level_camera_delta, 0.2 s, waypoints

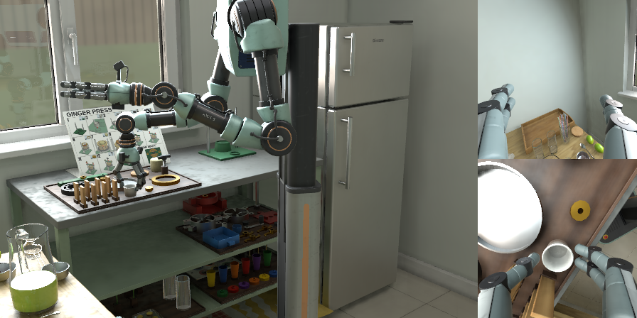R -407 601 1898, 0 100 0, 92 0 -39, 53, tips 0 -36 145, 12 35 147, -12 35 147. L -428 183 1383, -99 -8 -11, -13 18 98, 126, tips 0 75 145, 12 -74 147, -12 -74 147. Base. Camera 650, 0 26 97, 100 1 0

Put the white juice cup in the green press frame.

R500506500500500500501t500500500i500500500m500500500 L500500500 B500500500
